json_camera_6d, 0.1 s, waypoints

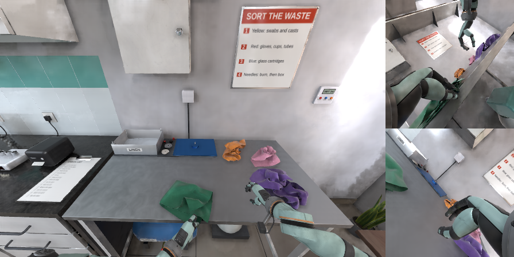R 246 286 551, -7 57 82, -16 -81 56, 26, tips 13 20 105, 18 59 105, 3 59 105. L 12 387 519, 39 31 87, -38 91 -15, 0, tips 13 -35 106, 19 -43 106, 4 -48 105. Base. Head 2 27. Camera 599, 0 -87 -49
{"right": {"position": [0.246, 0.286, 0.551], "rotation": [-0.985, 0.087, -0.148, -0.156, -0.814, 0.559], "gripper": 0.026, "thumb": [0.013, 0.020, 0.105], "index": [0.018, 0.059, 0.105], "middle": [0.003, 0.059, 0.105]}, "left": {"position": [0.012, 0.387, 0.519], "rotation": [0.838, 0.269, -0.474, -0.380, 0.912, -0.153], "gripper": 0.000, "thumb": [0.013, -0.035, 0.106], "index": [0.019, -0.043, 0.106], "middle": [0.004, -0.048, 0.105]}, "base": [0.000, 0.000, 0.000], "head": [0.026, 0.473]}

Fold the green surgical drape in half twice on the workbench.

{"right": {"position": [0.246, 0.286, 0.552], "rotation": [-0.985, 0.087, -0.148, -0.156, -0.814, 0.560], "gripper": 0.026, "thumb": [0.013, 0.019, 0.104], "index": [0.018, 0.059, 0.105], "middle": [0.003, 0.059, 0.105]}, "left": {"position": [0.006, 0.352, 0.508], "rotation": [0.838, 0.270, -0.475, -0.386, 0.908, -0.165], "gripper": 0.000, "thumb": [0.014, -0.056, 0.097], "index": [0.016, -0.027, 0.098], "middle": [0.004, -0.043, 0.103]}, "base": [0.000, 0.000, 0.000], "head": [0.026, 0.473]}
